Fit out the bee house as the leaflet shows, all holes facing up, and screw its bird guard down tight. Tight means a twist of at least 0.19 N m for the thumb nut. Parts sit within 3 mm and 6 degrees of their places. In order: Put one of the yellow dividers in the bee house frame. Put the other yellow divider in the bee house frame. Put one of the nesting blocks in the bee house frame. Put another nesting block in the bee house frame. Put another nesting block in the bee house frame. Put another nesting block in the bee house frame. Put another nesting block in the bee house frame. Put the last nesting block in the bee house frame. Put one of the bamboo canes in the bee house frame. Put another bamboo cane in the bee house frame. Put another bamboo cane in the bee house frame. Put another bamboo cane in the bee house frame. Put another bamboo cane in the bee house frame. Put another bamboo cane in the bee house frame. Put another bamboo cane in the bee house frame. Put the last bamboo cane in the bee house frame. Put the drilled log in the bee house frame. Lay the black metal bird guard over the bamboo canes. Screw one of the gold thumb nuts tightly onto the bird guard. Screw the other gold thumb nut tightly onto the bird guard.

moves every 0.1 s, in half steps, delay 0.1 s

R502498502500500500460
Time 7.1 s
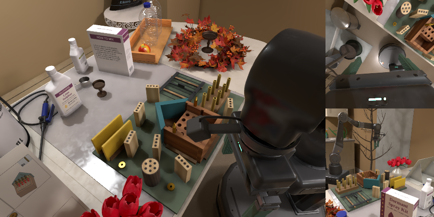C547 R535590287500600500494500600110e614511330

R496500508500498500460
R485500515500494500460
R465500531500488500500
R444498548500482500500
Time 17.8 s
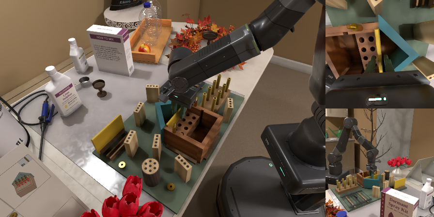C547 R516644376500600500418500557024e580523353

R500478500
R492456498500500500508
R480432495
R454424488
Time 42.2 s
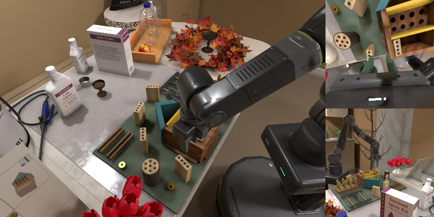C547 R520632332500600500572499570037e593516336

R483518463498512502500
R495522486498506502500
R500522498
R502514502
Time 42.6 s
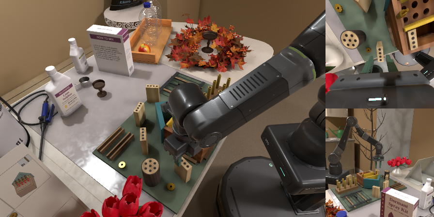C547 R516637325500600500577500563037e588519331

hold
hold
hold
R504508502
R504518502
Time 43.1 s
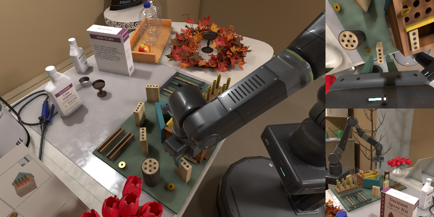C547 R516638325500600500577500564037e587520331

R502522502
R502520500
R502512500
hold
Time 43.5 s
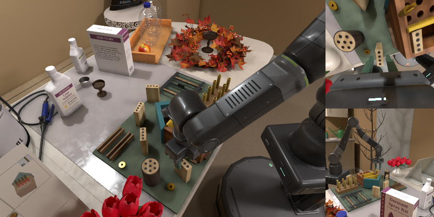C547 R516643325500600500577500564037e584521330

hold
R502498500500500500464
hold
hold
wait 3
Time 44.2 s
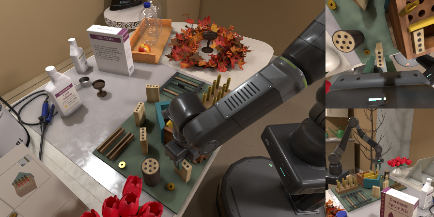C547 R516643325500600500577500564021e584521330

hold
R502488502
R502476500
R502454500
